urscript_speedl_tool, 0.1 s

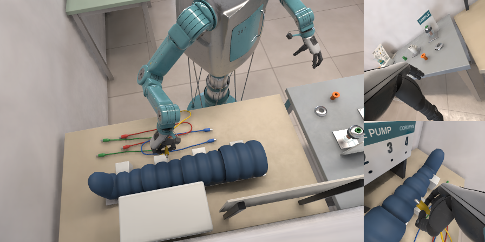R -123 930 316, 35 92 -16, -93 32 -18, 5, tips 18 32 106, 18 60 108, 6 45 64. L 574 995 821, 0 100 0, -70 0 71, 96, tips 15 12 123, 21 -106 124, 4 -106 125. Base. Camera 1928, -6 90 44, 100 7 0

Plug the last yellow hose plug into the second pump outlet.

speedl(in_tool([0.117, 0.013, 0.028, 0.02, -0.01, 0.07]), a=5) # right
rq_move(255) # right
set_thumb([-0.009, 0.008, 0.000]) # right
set_index([0.001, -0.010, -0.009]) # right
set_middle([0.000, 0.000, -0.009]) # right
speedl(in_tool([0.000, 0.000, 0.000, 0.00, 0.00, 0.00]), a=5) # left
rq_move(0) # left
set_thumb([0.000, 0.000, 0.000]) # left
set_index([0.000, 0.000, 0.000]) # left
set_middle([0.000, 0.000, 0.000]) # left
set_base([0.000, 0.000, 0.00])
